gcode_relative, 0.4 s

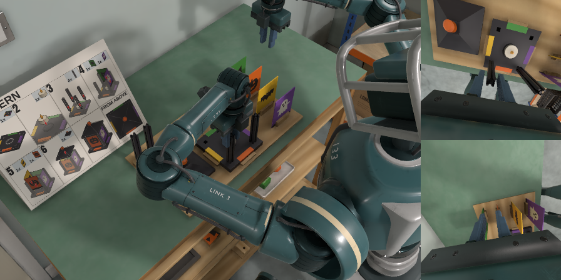R 554 -276 191, 0 0 -100, -100 1 0, 22. L 409 45 130, 0 0 -100, -1 -100 0, 29. Base. Camera -59 594 1050, 43 -44 -79, -72 -70 -1

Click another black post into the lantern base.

T2 G91 G1 X37.5 Y26.1 Z46.8 A0.0 B0.0 C0.0 S29.6
